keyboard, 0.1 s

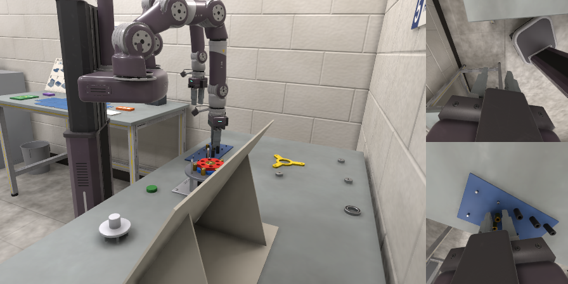R 27 376 1138, 0 100 1, 25 0 -97, 24. L -67 264 1454, -1 100 0, -62 -1 -78, 40. Base. Camera 409, 1 31 95, 100 -4 0

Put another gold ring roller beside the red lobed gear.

R> x24
